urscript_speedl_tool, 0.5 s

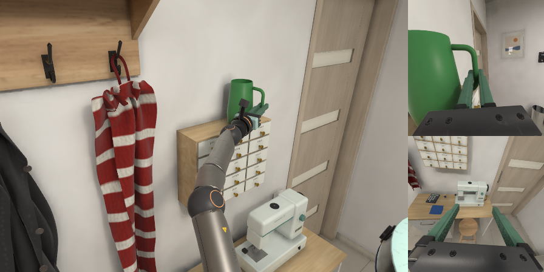R 658 530 567, -42 43 80, 88 -4 48, 80. L 222 299 970, 58 -18 79, 81 -1 -59, 11. Camera 1846, 1 40 92, 100 -2 0

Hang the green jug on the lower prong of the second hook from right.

speedl(in_tool([0.000, 0.000, 0.000, 0.00, 0.00, 0.00]), a=5) # right
rq_move(0) # right
speedl(in_tool([0.072, 0.053, -0.079, 0.51, 0.18, -0.10]), a=5) # left
rq_move(254) # left
